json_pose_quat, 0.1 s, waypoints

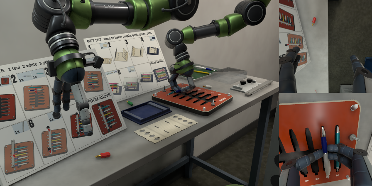R 326 188 31, 11 2 -99, 99 9 11, 7, tips 0 -13 129, 12 12 130, -12 11 131. L 120 828 187, 0 0 -100, -99 13 0, 126, tips 0 75 145, 12 -74 147, -12 -74 147. Base. Camera -395 1100 449, 69 -64 -34, -68 -73 -1
{"right": {"position": [0.326, 0.188, 0.031], "rotation": [0.033, 0.674, 0.737, 0.042], "gripper": 0.007, "thumb": [0.000, -0.013, 0.129], "index": [0.012, 0.012, 0.130], "middle": [-0.012, 0.011, 0.131]}, "left": {"position": [0.120, 0.828, 0.187], "rotation": [0.001, 0.659, -0.752, 0.000], "gripper": 0.126, "thumb": [0.000, 0.075, 0.145], "index": [0.012, -0.074, 0.147], "middle": [-0.012, -0.074, 0.147]}, "base": [0.000, 0.000, 0.000]}

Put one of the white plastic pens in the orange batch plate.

{"right": {"position": [0.326, 0.186, 0.024], "rotation": [0.026, 0.676, 0.735, 0.049], "gripper": 0.000, "thumb": [0.000, -0.010, 0.128], "index": [0.012, 0.010, 0.130], "middle": [-0.012, 0.009, 0.130]}, "left": {"position": [0.120, 0.827, 0.187]}}
